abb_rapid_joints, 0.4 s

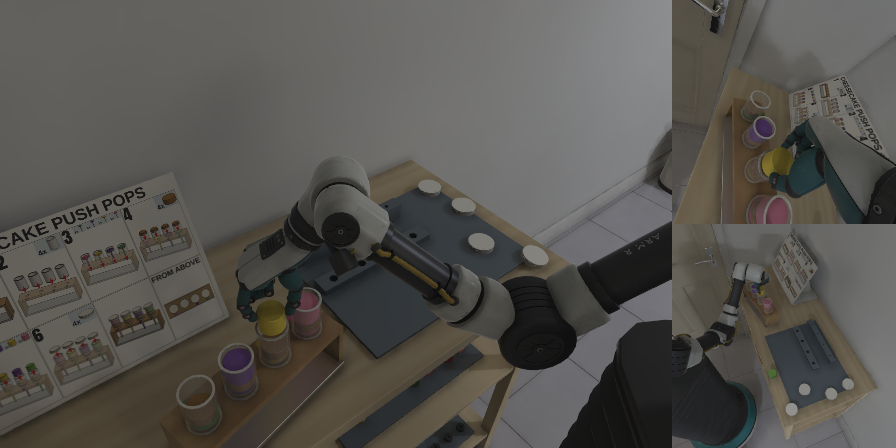R joints 40 -7 88 4 -92 -16, 604 -150 216, 1 -1 -100, 94 34 0, 24, tips 15 20 125, 15 72 126, 7 45 65, -10 42 58, -22 41 53. Torso joints 459. Base. Camera 453 327 803, 9 -76 -65, -99 -12 1
MoveAbsJ [39.8,-7.1,88.3,4.2,-92.3,-16.0], vmax, fine, tool0;
g_MoveTo 23.8;
Set_thumb [14.9,20.0,124.6];
Set_index [14.8,72.5,125.7];
Set_middle [6.5,45.0,64.8];
Set_ring [-9.6,41.7,57.9];
Set_little [-21.7,41.0,52.5];
Set_torso [459.4];
Set_base [0.0,0.0,0.0];

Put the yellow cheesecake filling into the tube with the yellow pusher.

MoveAbsJ [38.9,-7.4,87.9,3.8,-90.9,-16.4], vmax, fine, tool0;
g_MoveTo 8.4;
Set_thumb [15.6,27.1,123.6];
Set_index [15.4,65.4,124.4];
Set_middle [6.5,45.1,64.8];
Set_ring [-9.8,41.1,58.6];
Set_little [-21.4,41.1,52.4];
Set_base [-0.1,0.2,0.0];
